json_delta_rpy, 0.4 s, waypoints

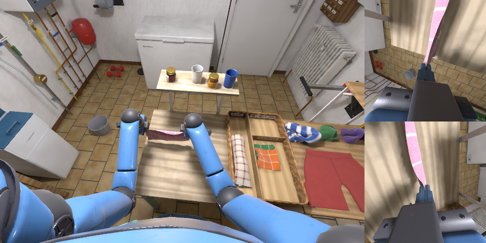R 563 24 174, 34 10 -94, 94 0 34, 2. L 561 264 176, 34 0 -94, -94 0 -34, 2. Base. Head 6 54. Camera 103 7 918, 58 6 -81, 10 -99 0

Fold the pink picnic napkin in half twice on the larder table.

{"right": {"position": {"x": -13.6, "y": -48.9, "z": -5.0}, "rotation": {"roll": 0.1, "pitch": 0.4, "yaw": 0.2}, "grip": 0.03}, "left": {"position": {"x": -13.3, "y": -49.1, "z": -7.6}, "rotation": {"roll": 0.0, "pitch": 0.6, "yaw": 0.0}, "grip": 0.03}, "base": {"forward": -0.1, "left": -0.1, "turn_left": 0.0}}
